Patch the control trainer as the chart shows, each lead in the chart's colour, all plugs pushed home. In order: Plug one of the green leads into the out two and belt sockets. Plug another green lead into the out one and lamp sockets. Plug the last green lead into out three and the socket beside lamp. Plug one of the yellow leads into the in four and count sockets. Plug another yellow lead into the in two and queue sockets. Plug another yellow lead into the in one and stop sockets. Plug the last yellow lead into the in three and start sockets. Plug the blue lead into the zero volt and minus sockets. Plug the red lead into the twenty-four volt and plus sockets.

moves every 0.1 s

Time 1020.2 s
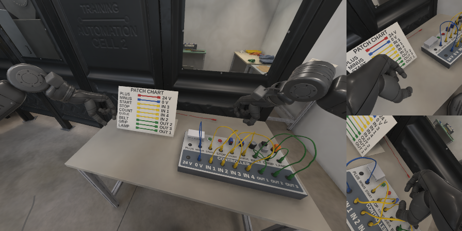C537 R568573340500600500478500597012t517528607i518566607m506544574r490540566l478539560e631545263 L437571337530594482449500414013t516473624i515434625m506457574r491460566l479461560e372559267 E500534

B508467543
L506499500 B511457555
B513449565
B515444571
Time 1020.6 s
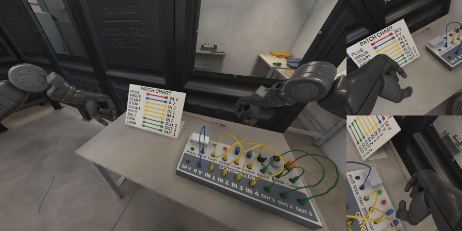C537 R568573340500600500478500597012t517528607i518566607m506544574r490540566l478539560e631545265 L438571337530594482449500414013t516473624i515434625m506457574r491460566l479461560e372559266 E500534

B516442574
B516443573
B515445572
B513451564
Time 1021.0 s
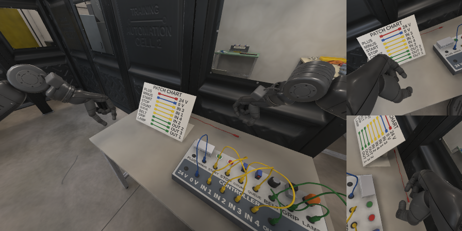C537 R567574340500600500478500597012t517528607i518566607m506544574r490540566l478539560e629545265 L437571336529594482449500414013t516473624i515434625m506457574r491460566l479461560e370559265 E500534

B511458554
B509466543
B506478528
B502489513
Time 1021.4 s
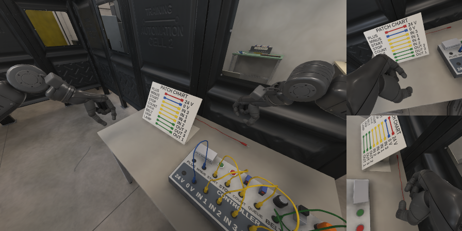C537 R567574340499600500478500597012t517528607i518566607m506544574r490540566l478539560e628545264 L436571336529594482449500414013t516473624i515434625m506457574r491460566l479461560e369559265 E500534

hold
hold
hold
hold
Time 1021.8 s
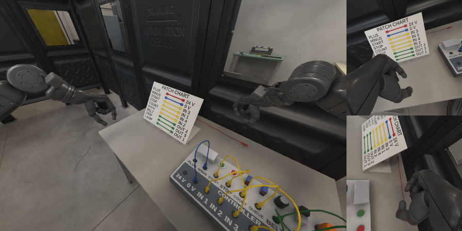C537 R568573340500600500478500597012t517528607i518566607m506544574r490540566l478539560e630545265 L437571336530594482449500414013t516473624i515434625m506457574r491460566l479461560e371559266 E500534

hold
hold
hold
hold
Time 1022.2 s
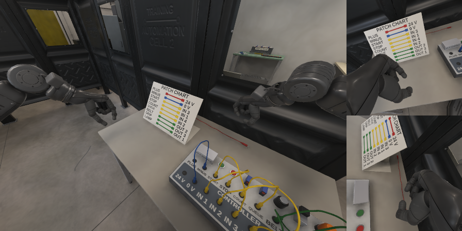C537 R567574340500600500478500597012t517528607i518566607m506544574r490540566l478539560e630545265 L437571336530594482449500414013t516473624i515434625m506457574r491460566l479461560e371559265 E500534

R503506506505505496500
R508514514510511492500
R512522521514516489500
R514525524517519487500
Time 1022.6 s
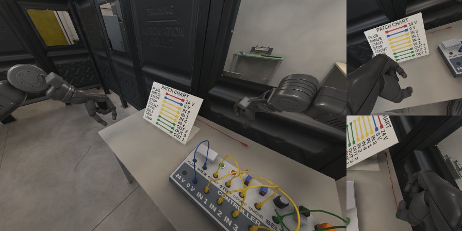C537 R570578345509599510489491599012t517528607i518566607m506544574r490540566l478539560e629546266 L437571336530594482449500414013t516473624i515434625m506457574r491460566l479461560e371559265 E500534

R515528526518521487500
R517530526518522487500
R523534526514523491500
R530539524510524496500
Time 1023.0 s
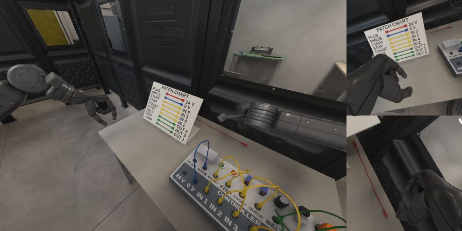C537 R579592357530592525518468593012t517528607i518566607m506544574r490540566l478539560e626550274 L437571336530594482449500414013t516473624i515434625m506457574r491460566l479461560e371559265 E500534

R537542520504523503500e494513511
R541542515499521509500
R544541510495520514500
R546542507493520517500
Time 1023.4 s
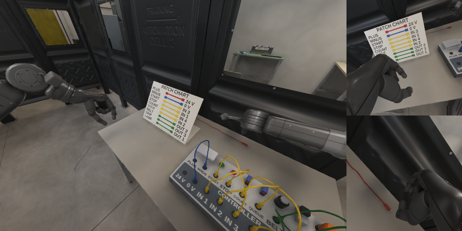C537 R595608362524596515547475585012t517528607i518566607m506544574r490540566l478539560e624555276 L437571336530594482449500414013t516473624i515434625m506457574r491460566l479461560e371558265 E500534

R545541506493519518500
R543542506493518517500
R537547505494516515500
R530549504495513512500e495513506
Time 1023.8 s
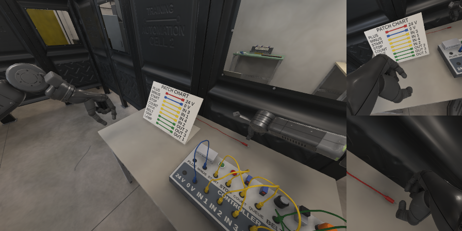C537 R610626365504600502569496572012t517528607i518566607m506544574r490540566l478539560e625561275 L437571336530594482449500414013t516473624i515434625m506457574r491460566l479461560e371558265 E500534

R517544502497507507500
R508534500499503503500
R501520499
hold
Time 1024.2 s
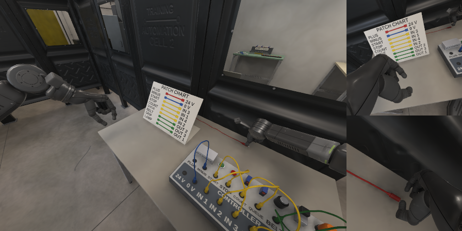C537 R613638365500600500572501569012t517528607i518566607m506544574r490540566l478539560e623565277 L437571336530594482449500414013t516473624i515434625m506457574r491460566l479461560e371559265 E500534

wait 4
R501498499
hold
hold
hold
R500508499
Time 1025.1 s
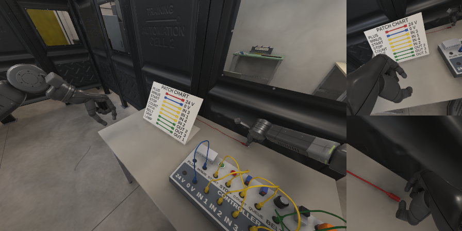C537 R613638365500600500572500569012t517528607i518566607m506544574r490540566l478539560e623565277 L437571336530594482449500414013t516473624i515434625m506457574r491460566l479461560e371559265 E500534

R500516500500499500500
R500521500500498500500
R500517500
R500511499
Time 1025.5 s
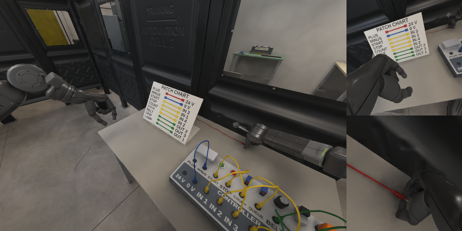C537 R613646365500600500571500571012t517528607i518566607m506544574r490540566l478539560e622568278 L437571336530594482449500414013t516473624i515434625m506457574r491460566l479461560e371559265 E500534

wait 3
R500499499
hold
R500500499
R500500499
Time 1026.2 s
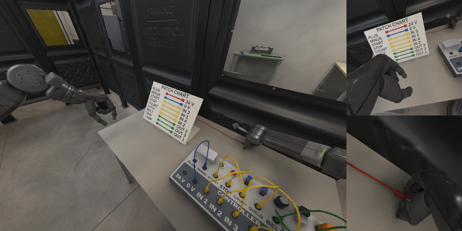C537 R613647365500600500571500571012t517528607i518566607m506544574r490540566l478539560e621569278 L437571336530594482449500414013t516473624i515434625m506457574r491460566l479461560e371559265 E500534

R500500499
hold
hold
Rt500503500i500498500
Rt500505500i500495500
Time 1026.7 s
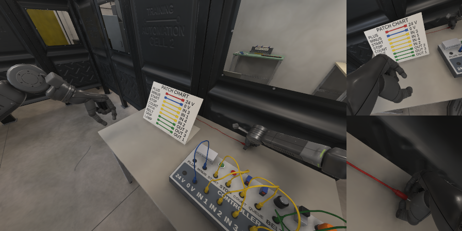C537 R613647365500600500571500571011t517529607i518565607m506544574r490540566l478539560e621569278 L437571336530594482449500414013t516473624i515434625m506457574r491460566l479461560e371559265 E500534

hold
Ri500495500
Ri500495500
Rt500501500i500495500
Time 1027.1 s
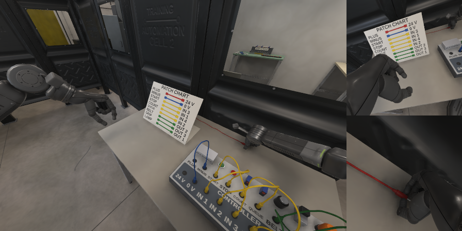C537 R613647365500600500571500571004t517533607i518559608m506544574r490540566l478539560e621569278 L437571336530594482449500414013t516473624i515434625m506457574r491460566l479461560e371559265 E500534

Rt500502500i500495500
Rt500503500i500495500
Rt500499499i500499499
R500500499t501502498i501498498m500500499r500500499l501500498
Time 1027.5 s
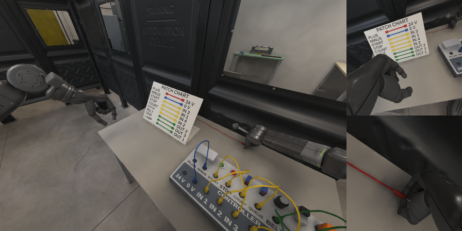C537 R613647365500600500571500571002t517533607i518557608m506544574r490540566l478539560e621569278 L437571336530594482449500414013t516473624i515434625m506457574r491460566l479461560e371559265 E500534

Rt501503497i501497497m500500497r500500497
Rl501500497
R499500499t500503499m500500497r500500497l501500497
Ri500496499m500500497r500500497
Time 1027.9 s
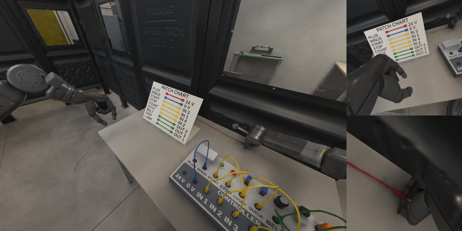C537 R613647365500600500571500571001t518534605i519557607m506544571r490540563l479539557e621569278 L437571336530594482449500414013t516473624i515434625m506457574r491460566l479461560e371559265 E500534

R500500499m500500497r500500497l500500498
R500501499m500500497r500500497l500500498
R500501499
Ri501496498m500500497r500501498l500501498
R500500499
